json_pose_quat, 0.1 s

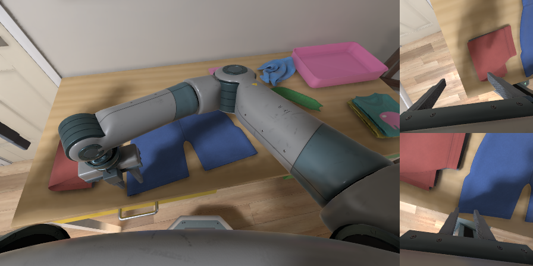R 292 214 826, 0 0 -100, 33 -94 0, 44. L 360 558 935, 0 0 -100, 0 -100 0, 128. Base. Head 0 57. Camera 124 4 1360, 54 0 -84, 0 -100 0
{"right": {"position": [0.292, 0.214, 0.826], "rotation": [0.002, -0.986, -0.168, -0.001], "gripper": 0.044}, "left": {"position": [0.360, 0.558, 0.935], "rotation": [0.001, 1.000, 0.001, -0.001], "gripper": 0.128}, "base": [0.000, 0.000, 0.000], "head": [0.001, 0.994]}

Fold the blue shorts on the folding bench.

{"left": {"position": [0.358, 0.559, 0.932], "rotation": [0.006, 1.000, 0.012, -0.002]}}
